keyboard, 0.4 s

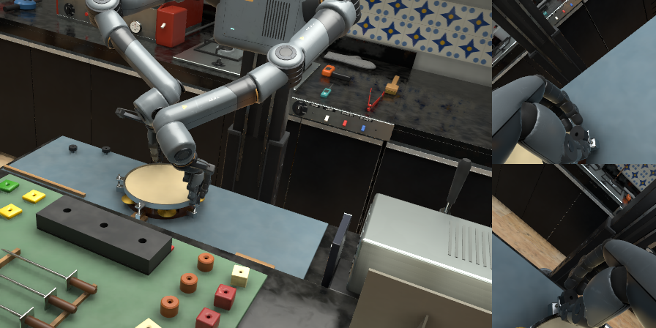R -156 733 1336, 0 100 1, 30 -1 95, 21, tips 17 28 124, 25 64 125, 6 66 125, -13 40 67. L -28 736 1139, 1 100 0, -36 0 -93, 22, tips 18 -25 124, 25 -64 124, 6 -65 124, -13 -42 57. Base. Camera 815, 7 48 88, 99 -14 0

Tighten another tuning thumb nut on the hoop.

R> d1 f1 w1 e49 j1 x17 thumb 0 7 -2 index 1 -2 -1 middle 0 -6 -1 ring 0 0 -4 L> a2 f1 w2 k1 q49 z6 thumb 0 3 0 index 0 -3 0 middle 0 -2 0
